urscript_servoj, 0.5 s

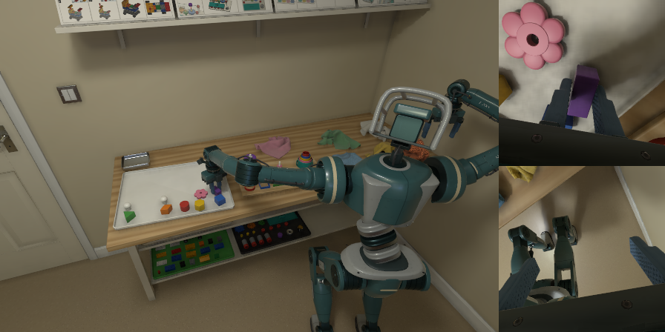R joints 0 122 39 114 -44 106 -137, 285 -303 289, 0 0 -100, 0 -100 0, 110. L joints 41 114 -64 82 -69 74 10, 227 679 30, 0 0 -100, 64 -77 0, 26. Torso joints 254. Base. Camera -792 504 909, 81 1 -59, 1 -100 -1
servoj([-0.0048, 2.1214, 0.6823, 1.9974, -0.7617, 1.8433, -2.3951]) # right
rq_move(0) # right
servoj([0.7160, 1.9827, -1.1100, 1.4392, -1.2040, 1.2883, 0.1753]) # left
rq_move(195) # left
set_torso([0.254])
set_base([0.000, 0.000, 0.0000])

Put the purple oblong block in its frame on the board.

servoj([0.7139, 2.0010, -1.0731, 1.4399, -1.1991, 1.3272, 0.1741]) # left
rq_move(213) # left
